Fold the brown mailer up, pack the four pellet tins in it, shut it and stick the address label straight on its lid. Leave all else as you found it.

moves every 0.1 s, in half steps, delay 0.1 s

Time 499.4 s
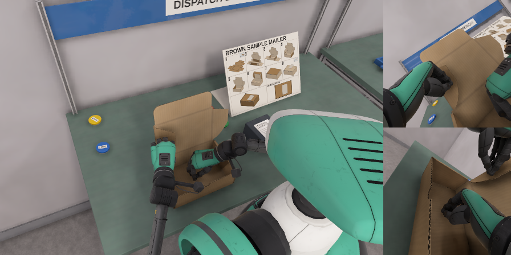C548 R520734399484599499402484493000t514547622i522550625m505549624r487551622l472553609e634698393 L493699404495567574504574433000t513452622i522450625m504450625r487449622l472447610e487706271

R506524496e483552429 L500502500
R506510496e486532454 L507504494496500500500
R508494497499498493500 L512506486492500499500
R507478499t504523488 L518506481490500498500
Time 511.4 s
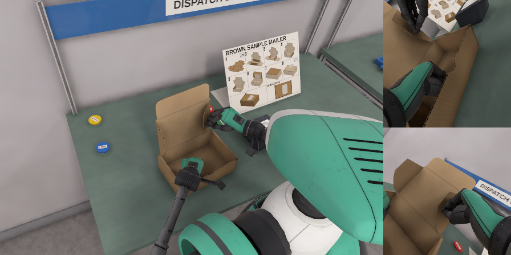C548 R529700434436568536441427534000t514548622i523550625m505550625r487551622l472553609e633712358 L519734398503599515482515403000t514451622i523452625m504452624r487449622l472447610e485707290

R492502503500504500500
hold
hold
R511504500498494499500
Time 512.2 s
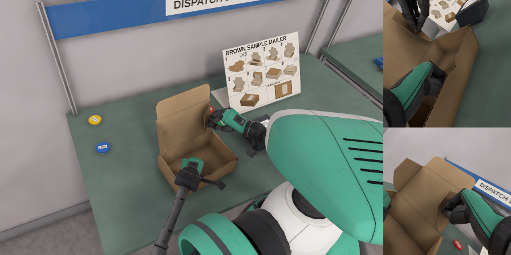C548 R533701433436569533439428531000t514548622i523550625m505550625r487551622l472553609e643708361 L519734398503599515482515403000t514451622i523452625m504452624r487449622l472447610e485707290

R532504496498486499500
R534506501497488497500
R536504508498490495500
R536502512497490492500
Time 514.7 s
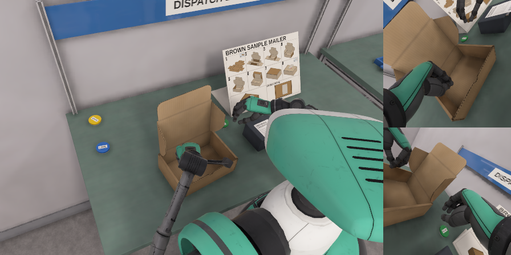C548 R559702445456589511414454523011t515533625i521560626m504560626r487561622l472563609e665678385 L512708392500600510505510401000t514451621i524452625m505450625r487449622l472447610e484706295

R498502527496502483500t500499500i500501500m500501500r500501500l500501500e493466540 L445490450
R500502528496502483500t500493500i500507500m500507500r500507500l500507500 L446488452497498501500
R501502530497502486500t500498500i500501500m500502500r500502500l500502500 L446488457496498500500t504480489
R498506527496502488500t500493500i500506500m500507500r500507500l500507500 L440492472496496500500t503487493i496509495m500504497r500498500l500498500
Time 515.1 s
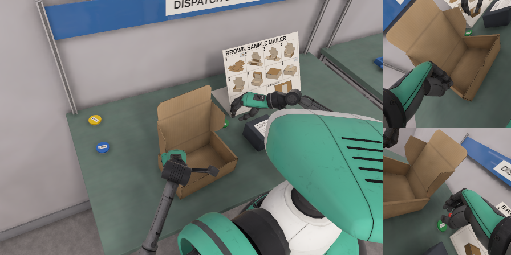C548 R559703451466594509410465526019t515529624i521564626m504564625r487565622l472567609e663673393 L500706382499600509506509401000t514451621i524452625m505450625r487449622l472447610e478703284

R495508524496502488500t500498500i500501500m500502500r500501500l500501500 L434494487498496499500t502499500i497502499m500499499r500497500l500497500
R492508520496502488500t500493500i500507500m500507500r500506500l500506500 L431498496498494499500t501514503i498491501m499490500r500492500l500492500
R492508520496502488500t500499500i500501500m500501500r500501500l500501500 L428498497496494500500t501511503i500496500m499496500r500496500l501496500
R492508520498504488500t500494500i500507500m500506500r500506500l500506500 L427496499497494501500t501515503i500489501m500492501r500493500l500494500
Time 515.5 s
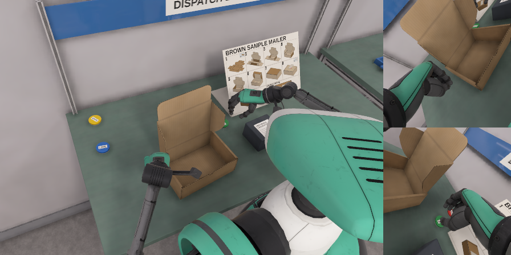C548 R558705456475597506407474528030t515524624i521569626m504570625r487570622l472572609e658674398 L487705379500600507510507401000t513454622i521446626m504445625r487444621l472442610e474700280

R492508520498504488500t500498500i500501500m500501500r500501500l500502500 L427496499498494499500t501506501i500497500m500498500r500498500l500498500
R492508520498502488500t500493500i500507500m500507500r500507500l500507500 L427498499498494499500t500508500i499493500m500493500r500493500l500493500
R490508520498502488500t501498500i500501500m500501500r500501500l500501500 L428498501497494501500t500502500i499500499m500498500r500499500l500498500
R490510520497502490500t501494500i500506500m500506500r500506500l500506500 L438502516497492501500t500507500i500494499m500494500r500494500l500494500
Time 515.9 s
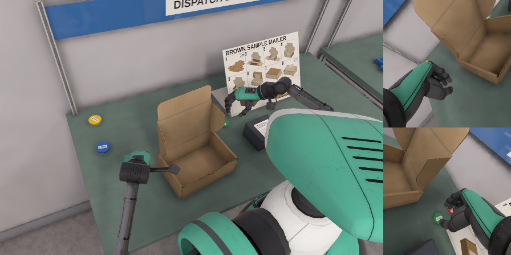C548 R557707460483598505406482530039t514520624i521574626m504574625r487575622l472577610e652676402 L472704379500600505513505401012t515466624i521440626m504439625r487439621l472437610e471696279

R491512518497502492500t500499500i500501500m500501500r500501500l500501500 L448506533498492499500t500503500i500498500m500498500r500498500l500498500
R491512516498502495500t500493500i500507500m500506500r500507500l500507500 L452510543498492499500t500508500i500492500m500493500r500492500l500493500
R490514513498500495500t500499500i500501500m500501500r500501500l500501500 L454508546498492499500t500502500i500498500m500498500r500497500l500498500
R490514513499500493500t500493500i500506500m500506500r500506500l500505500 L454508544499492502500t500507500i500493500m500493500r500493500l500493500
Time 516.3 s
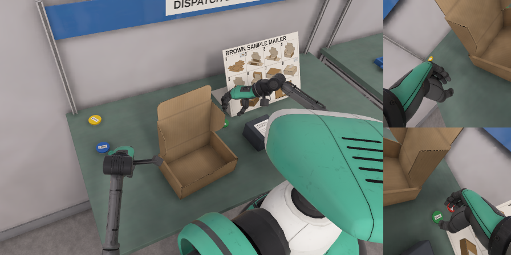C548 R555709464488599503406488532048t515515625i521579626m504579625r487579622l472582610e647677404 L461706386500600503519503402023t514472624i521434625m504434625r487433621l472432610e469695287

R490512513499502493500t500499500i500501500m500501500r500501500l500501499 L453508542499492502500t501502500i500498500m500498500r500498500l500498500
R490512515499502493500t500493500i500507500m500507500r500507500l501503500 L453510542499492502500t501507500i500493500m500493500r500493500l500493499
R490514515499500493500t500498500i500502500m500502500r500502500l500502500 L453508542498492499500t500502500i500498500m500498500r500498500l500498499
R490514515498500495500t500494500i500506500m500506500r500506500l500506500 L452510543498492499500t500507500i500493500m500493500r500493500l500493500
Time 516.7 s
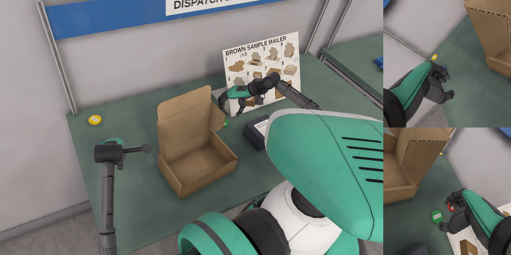C548 R553712467494600501406494532057t515511625i521583626m504583625r487584622l473585609e641679407 L451708395500600502524502403034t515477624i521429625m504429625r487428622l472426609e468694296

R490514513498502495500t500498500i500502500m500502500r500502500l500503500 L454510544500492500500t500502500i500498500m500498500r500498500l500498500
R494512510500502496500t500496500i500504500m500504500r500504500l501501500 L460514546499492502500t500508500i500493500m500493500r500493500l501493500
R495510507501502496500t500497500l500502499 L463516550499492502500t500502500i500498500m500498500r500499500l501498500
R497510503 L467518551500492500500t500507500i500493500m500493500r500494500l501495500
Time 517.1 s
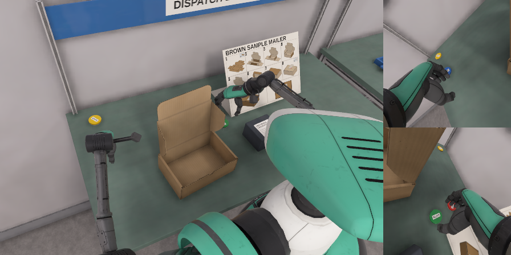C548 R551715469497600500406497533065t515507625i521587626m504587625r487588622l473588609e638679408 L442710405500600500530500404045t515483624i521423625m504423625r487422622l472421609e467691306

R496508505499502497500t500498500i500502500m500502500r500502500l499504499 L468518552500492500500t500502500i500498500m500498500r500499500l500498500
R496508505 L468518552500494500500t500507500i500493500m500493500r500493500l500493500
R494508504499502497500t500498500i500502500m500502500r500502500l500501500 L468518554499494502500t500502500i500499500m500499500r500498500l500498500
R495510502499502497500 L467518551499492502500t500507500i500494500m500494500r500493500l500494500
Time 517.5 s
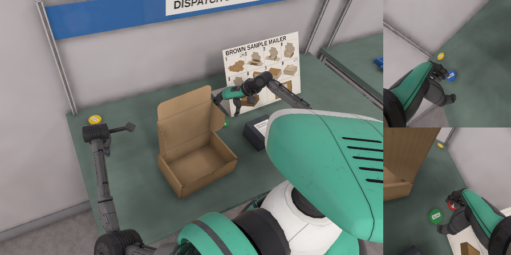C548 R551717470499600499406499534069t515505625i521589626m504589625r487590622l472592608e636680409 L435714416501600499534499406055t515488624i521418625m504418625r487418622l473415609e468686318

R497510503499502497500t500498500i500502500m500502500r500502500l500501500 L467518549500492500500t500502500i500499500m500499500r500498500l500499500
R497510503499502497500 L467518551500492500500t500507500i500493500m500493500r500493500l500497500
R497510503 L470520548499492502500t500506500i500494500m500493500r500494500l500495498
R497506503499500497500 L481512531t500506500i500494500m500494500
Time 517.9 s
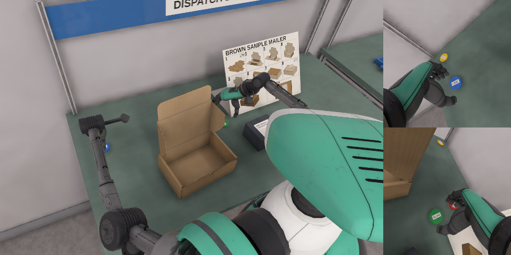C548 R550719471501600499407501535073t515503625i521591626m504591625r487592622l472592608e634680409 L428718426502600498539497408065t515493624i521413625m504413625r487412622l472412609e471678330

R499502502501500498500 L491504512
hold
hold
hold
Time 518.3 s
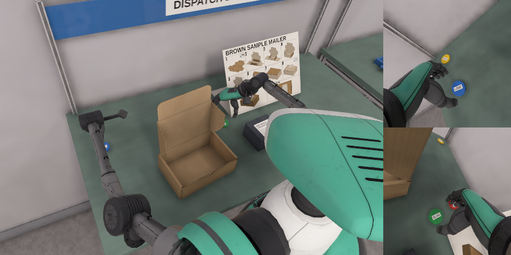C548 R550720471502600499407502536073t515503625i521591626m504591625r487592622l472592608e633680409 L427719429501600498540498409074t515498624i521409625m504409625r487408622l473410609e471677332

hold
R501498498
hold
hold
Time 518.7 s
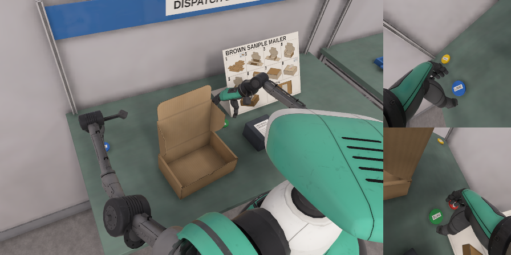C548 R550720471501600499407502536073t515503625i521591626m504591625r487592622l472592608e634680409 L427719429501600498541498409074t515498624i521409625m504409625r487408622l473410609e471677332

hold
R500514500499500502500 L503516499502500501500
R500530500500500504500 L503530499504500501500
R500538500502500505500 L502540501504500501500
